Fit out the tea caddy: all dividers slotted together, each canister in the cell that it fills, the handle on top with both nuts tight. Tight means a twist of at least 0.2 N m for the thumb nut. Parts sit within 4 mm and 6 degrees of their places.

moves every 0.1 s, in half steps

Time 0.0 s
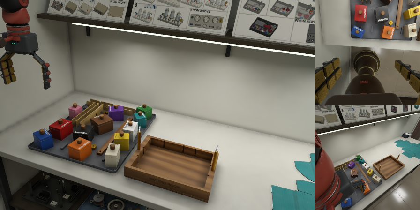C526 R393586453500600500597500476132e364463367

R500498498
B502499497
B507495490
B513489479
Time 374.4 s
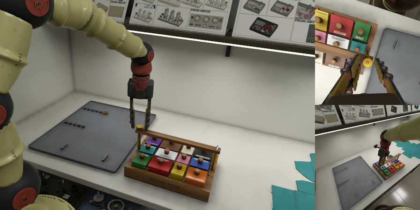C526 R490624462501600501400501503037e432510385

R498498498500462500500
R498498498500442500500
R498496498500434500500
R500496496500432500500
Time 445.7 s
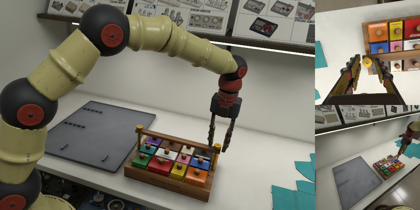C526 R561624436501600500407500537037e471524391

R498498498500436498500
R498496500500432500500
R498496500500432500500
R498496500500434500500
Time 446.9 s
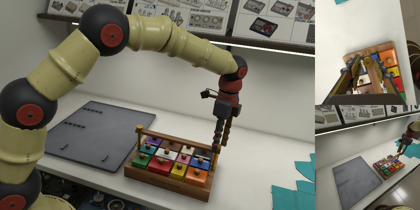C526 R561624436501600501447501415037e470523390

R498496498500434500500
R498498500500434500500
R498498500500434500500
R496496500500432500500
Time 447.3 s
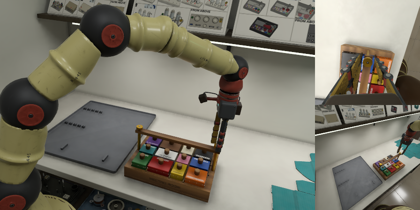C526 R561624436500600501490501400037e471524391

R496496500500432500500
R496496500500434500500
R498496498500434498500
R498496498500434498500
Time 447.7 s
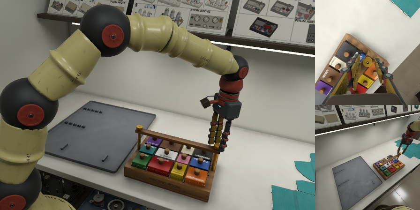C526 R561624436500600501536501407037e471524391

R498496498500434500500
R498498500500434500500
R498498500500432500500
R496498500500432500500
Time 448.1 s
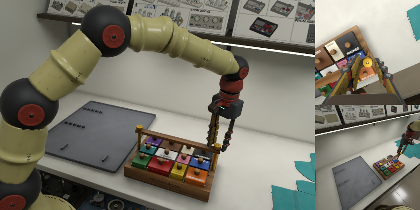C526 R561624436499600501575501433037e471524391

R496496500500442500500
R498496500500468500500
hold
hold
hold
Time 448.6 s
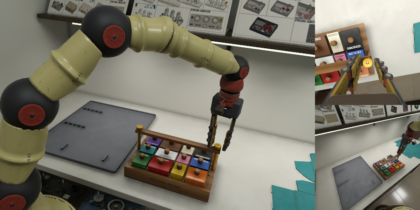C526 R561624436499600501586502449037e472524391

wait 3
R496496498500500500463
hold
hold
R498496500
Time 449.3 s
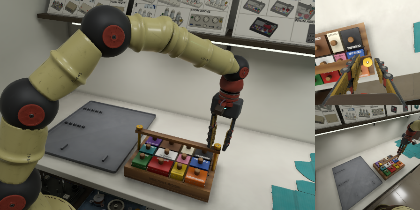C526 R561624436498600501586502449036e471524391

hold
hold
hold
hold
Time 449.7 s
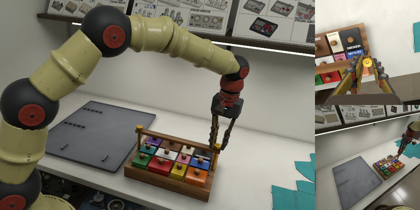C526 R561624436499600501586502449023e472524391

hold
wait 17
R496498500500512498500
R496498500500542500500
R496498500500570500500
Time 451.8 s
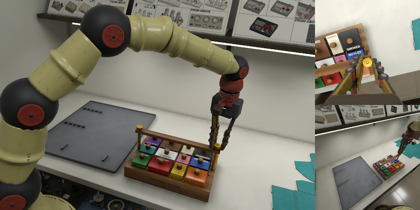C526 R561624436499600501580501440023e471524391

R498496500500584500500
R498496500500586500500
R498496500500586500500
R498496500500586500500
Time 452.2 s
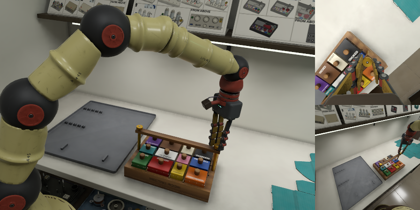C526 R561624436499600501533501406023e471524391

R498496500500586500500
R498496500500586500500
R498496500500586500500
R498496500500586500500
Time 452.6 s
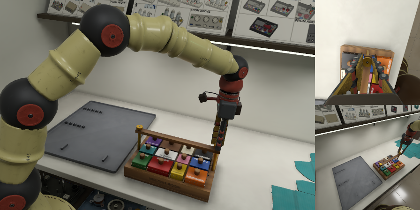C526 R561624436500600501475501403023e471524391

R498496500500588500500
R498496500500588500500
R498496500500586500500
R498496500500586500500
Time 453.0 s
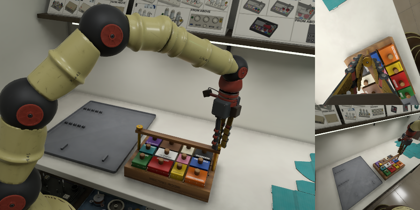C526 R561624436500600501424501435023e471524391

R496496500500586500500
R496496500500586500500
R498496500500586500500
R498496500500586500500
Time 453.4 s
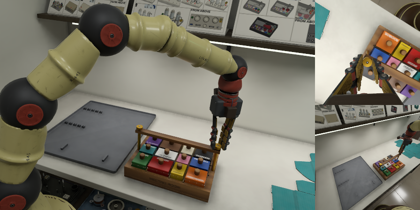C526 R561624436501600501401501489023e470523391

R498496500500586500500
R498496500500586500500
R498496500500574500500
R496496500500544500500
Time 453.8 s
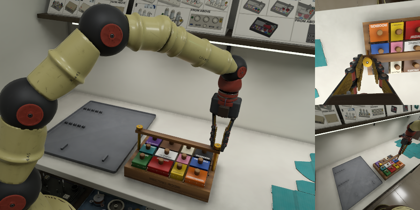C526 R561624436501600500410501544023e470523391

hold
hold
R496496500500500500514
hold
hold
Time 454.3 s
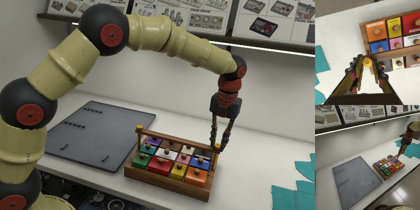C526 R561624436501600500414501551023e470523391

hold
hold
hold
hold
hold
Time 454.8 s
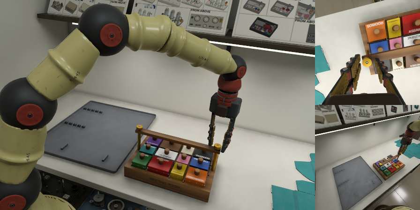C526 R561624436501600500414501551037e470523391

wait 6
R498496498500490500500
R498496498500466500500
R498498498500444498500
R498498500500434498500
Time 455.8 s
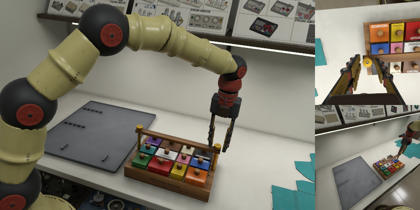C526 R561624436501600500405501532037e470523391

R498496500500434500500
R500496500500434500500
R500496500500434500500
R498498500500434500500
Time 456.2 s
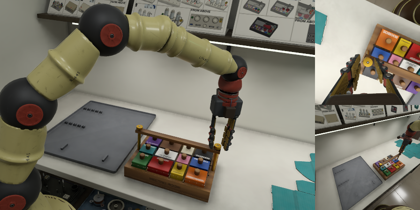C526 R561624436501600501401501486037e470523391

R496496500500434500500
R496496498500432500500
R496496498500432500500
R498496498500434500500
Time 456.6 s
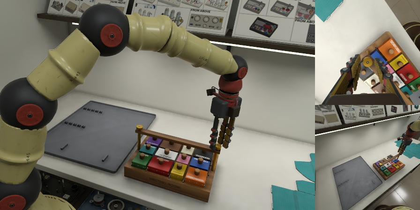C526 R561624436501600501418501443037e470523390

R498498498500434498500
R498496498500434498500
R496496498500434500500
R496496500500434500500
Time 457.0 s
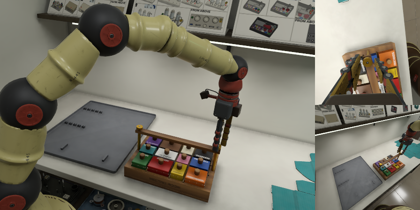C526 R561624436501600502452502412037e470523390

R498498500500432500500
R498498500500432500500
R498496500500434500500
R498496500500434500500
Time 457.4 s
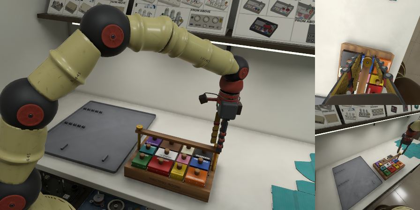C526 R561624436499600502496502400037e471524390

R496496500500434500500
R496496498500434500500
R498496498500434498500
R498496498500434498500
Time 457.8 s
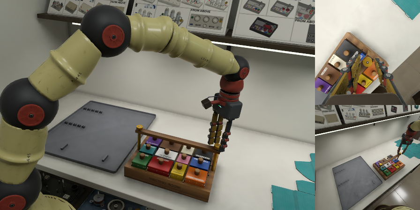C526 R561624436499600502541502409037e471524390

R498498500500432500500
R498498500500432500500
R498496500500434500500
R496496500500444500500
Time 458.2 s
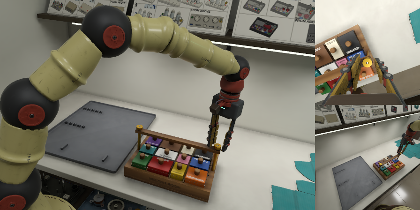C526 R561624436498600501578502437037e472524391

R496496500500466500500
hold
hold
R498496500
hold
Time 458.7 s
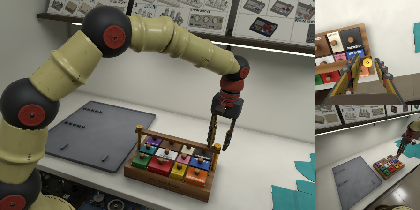C526 R561624436498600501586502450037e472524391

hold
hold
R498496500500500500463
hold
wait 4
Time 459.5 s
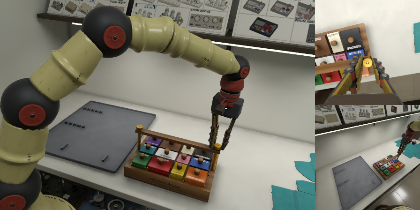C526 R562624436498600501586502450024e472524391

R496498500
hold
hold
hold
hold
hold
hold
R498496500
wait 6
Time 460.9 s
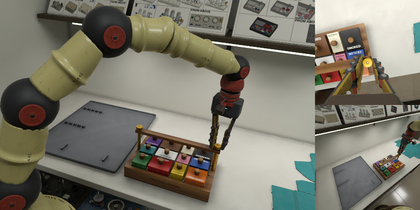C526 R561624436498600501586502450023e472524391

hold
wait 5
R498496500500514498500
R498496500500544500500
R498496500500572500500
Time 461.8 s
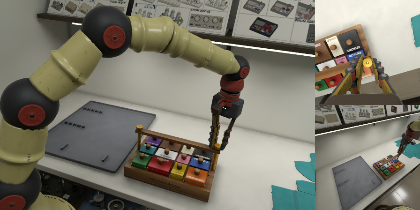C526 R562624436498600501575502434023e472524391

R498496498500584500500
R498496498500586500500
R498496498500586500500
R496496498500586500500
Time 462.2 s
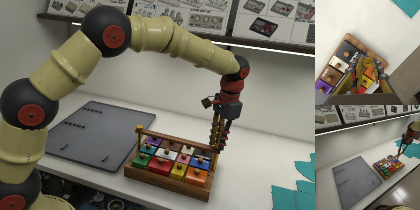C526 R562624436499600502526502403023e472524391

R496496500500586500500
R496496500500586500500
R496496500500586500500
R496496500500586500500
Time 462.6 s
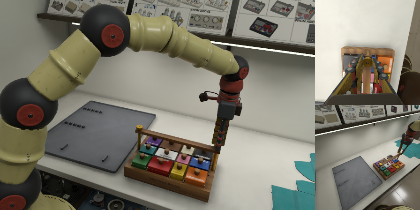C526 R561624436500600502467502406023e471524390

R496496500500586500500
R496496500500586500500
R496496500500586500500
R496496500500586500500
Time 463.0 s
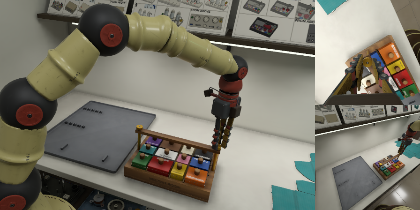C526 R561624436501600502419502441023e470523390

R496496500500586500500
R496496500500586500500
R496496500500586500500
R498496500500586500500
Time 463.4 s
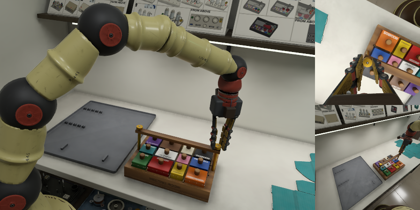C526 R561624436502600501400502496023e470523390

R498496500500586500500
R498496500500586500500
R498496500500574500500
R498496500500544500500
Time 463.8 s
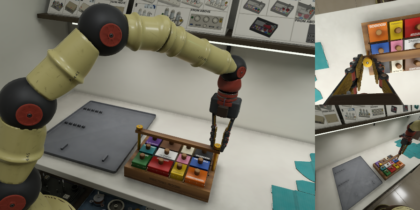C526 R561624436502600500412502548023e470523391

hold
hold
R498496500500500500514
R498496500500500500513
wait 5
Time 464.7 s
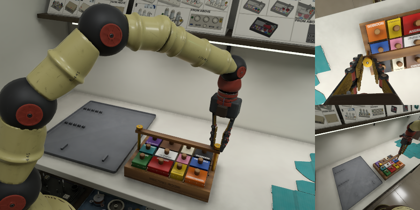C526 R561624436501600500414501551024e470523391

hold
R496498498
hold
hold
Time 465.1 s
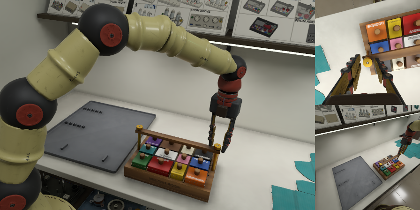C526 R561624436501600500414501551036e470523391

hold
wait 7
R496496500502500502500
hold
hold
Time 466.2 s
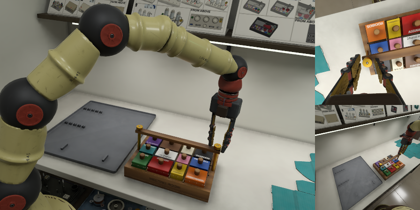C526 R561624436500600500414500551036e470523391

hold
hold
R498496500500486500500
R498498500500462500500
R498498500500442500500
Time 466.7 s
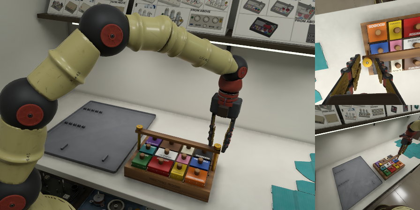C526 R561624436500600500409500541036e471524391

R498498500500434500500
R498496500500432500500
R498496500500432500500
R498496500500434500500
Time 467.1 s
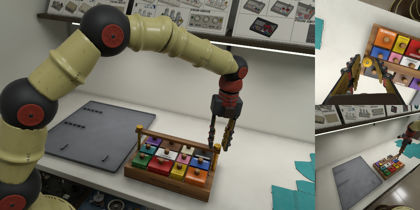C526 R561624436500600500400500495036e471524391

R498496500500434500500
R498496500500434500500
R498496500500434498500
R496496498500434498500
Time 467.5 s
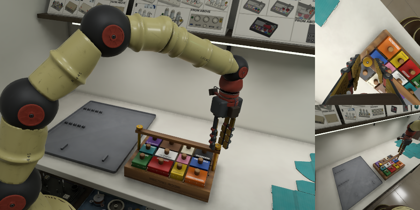C526 R561624436500600500413500451036e471524391

R496496498500432500500
R498496498500432500500
R500498500500434500500
R498498500500434500500
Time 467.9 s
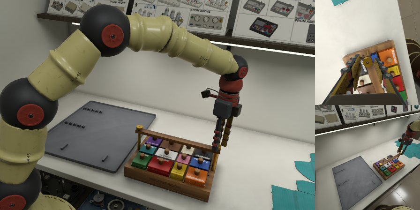C526 R561624436500600500444500417036e471524391

R496496500500434500500
R496496500500434500500
R496496500500434500500
R498498500500432500500
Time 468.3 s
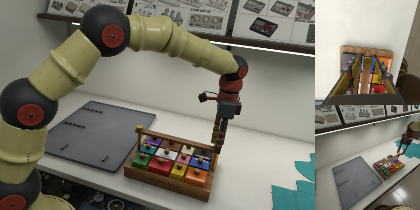C526 R561624436500600500487500401036e471524391

R498496498500432498500
R498496498500434498500
R498496498500434500500
R498496500500434500500
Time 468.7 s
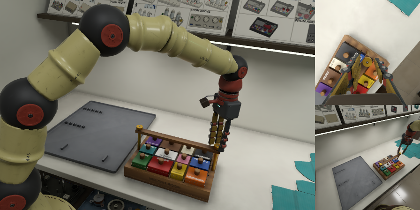C526 R561624436500600500533500406036e471524391

R498498500500434500500
R498496500500434500500
R498496500500432500500
R498496500500432500500
